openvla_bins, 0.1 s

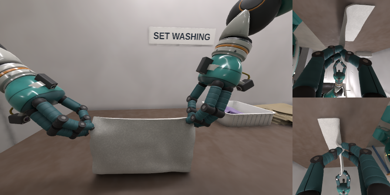R 113 51 237, -38 90 20, 6 24 -97, 0, tips 0 -6 143, 12 7 146, -12 7 145. L -139 67 226, 74 64 20, -6 -23 97, 0, tips 0 6 144, 12 -4 145, -12 -7 146. Base. Head -4 14. Camera 292, 0 -97 -24

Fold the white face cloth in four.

128 134 123 128 128 128 0 128 128 128 128 128 128 128 128 128 129 134 123 128 128 128 0 128 128 128 128 128 128 128 128 128 128 128 128 128 128
